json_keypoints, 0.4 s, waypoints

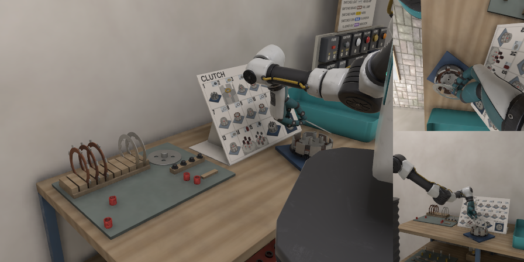R 261 -678 138, -66 -58 -49, 37 32 -87, 0, tips 15 41 124, 24 52 125, 7 53 125, -11 42 56, -22 41 51. Base. Camera 84 389 512, 42 -83 -37, -89 -46 -1
{"arm": {"points": [340.1, -609.1, 196.3, 257.8, -681.4, 146.5, 265.2, -675.0, 129.0], "thumb": [14.9, 41.5, 123.5], "index": [24.4, 51.9, 125.0], "middle": [6.7, 53.0, 124.6], "ring": [-10.6, 42.4, 56.0], "little": [-22.0, 41.5, 51.2]}, "base": [0.0, 0.0, 0.000]}

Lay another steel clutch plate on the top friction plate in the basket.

{"arm": {"points": [340.3, -608.2, 181.6, 256.2, -680.8, 135.1, 263.7, -675.4, 117.3], "thumb": [18.9, 63.5, 113.5], "index": [21.0, 40.6, 120.1], "middle": [5.4, 42.9, 119.0], "ring": [-10.8, 42.6, 55.7], "little": [-21.2, 40.6, 51.8]}, "base": [0.0, 0.1, 0.000]}
